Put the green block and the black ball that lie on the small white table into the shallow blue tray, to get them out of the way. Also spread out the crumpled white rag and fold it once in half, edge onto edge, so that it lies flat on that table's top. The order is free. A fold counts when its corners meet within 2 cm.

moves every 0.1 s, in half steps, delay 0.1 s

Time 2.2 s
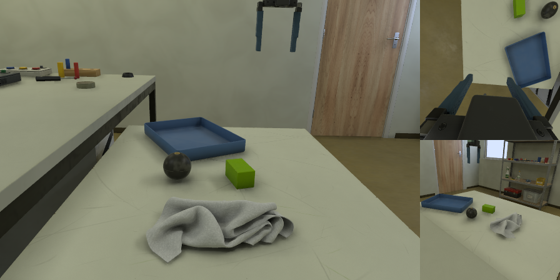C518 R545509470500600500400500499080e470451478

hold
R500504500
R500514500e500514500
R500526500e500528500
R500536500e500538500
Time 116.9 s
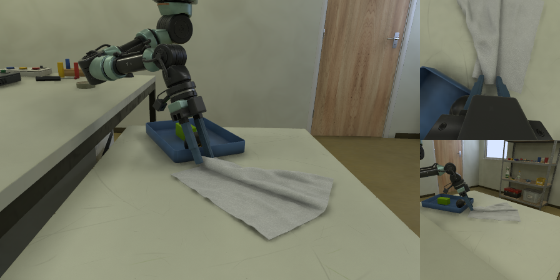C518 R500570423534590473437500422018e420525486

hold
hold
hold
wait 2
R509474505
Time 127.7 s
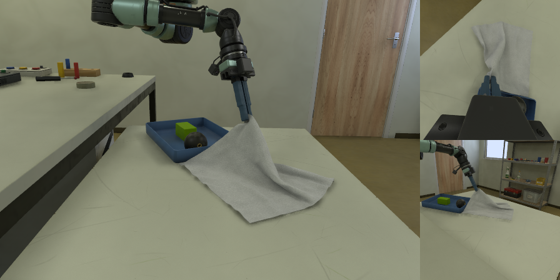C518 R526549440521586454417491445003e438485466

hold
R500500500498502500500
hold
hold
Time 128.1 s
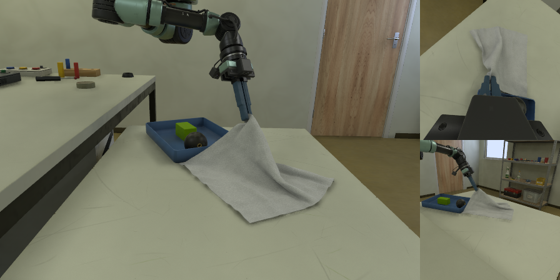C518 R526549440520584450416489447003e438484466

R502512502508498501500
R507526505516496500500
R511538509524494499500
R511544511528492500500
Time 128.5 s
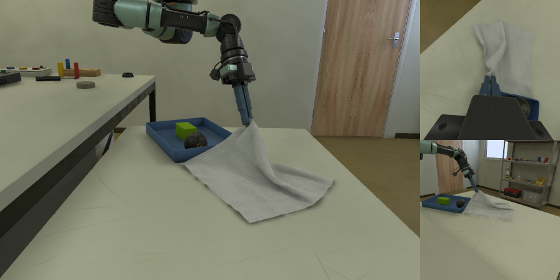C518 R527553440521588458417493444003e438486466

R509546509528494500500
R507544507526496499500
R504546503524496499500
R502546502522498499500e507526495
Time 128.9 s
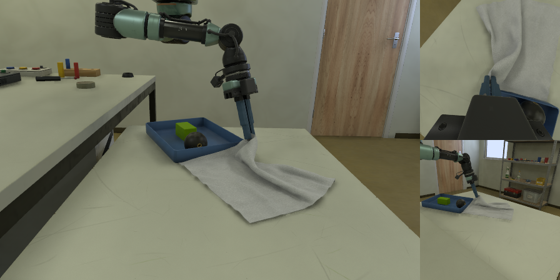C518 R529563442523595478420506441003e439493464

R500540500518500500500
R500532500514498500522
R500518502
R500504500502500500500
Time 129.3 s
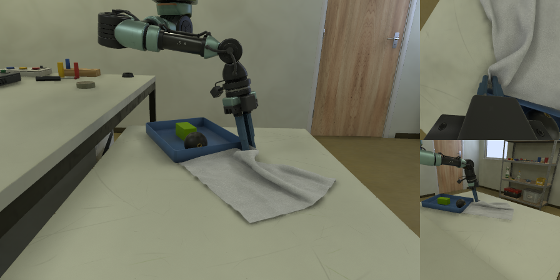C518 R529571442523597491421514441024e441499464

hold
hold
R500500500
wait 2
R500478500
R500452498
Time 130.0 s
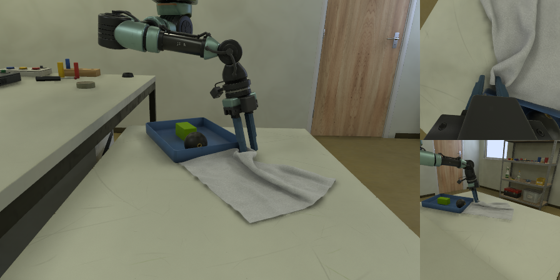C518 R529571442523597491420514441025e441498464

R496432488501502504500
R492424473501504508500e512450496
R487438449500508514500e525448493
R483456432498512518500
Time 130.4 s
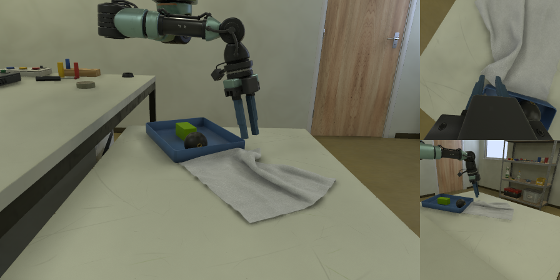C518 R528556438519598490419510443025e444489463

R484472438498512516500
R488484455498508512500
R493492477
hold
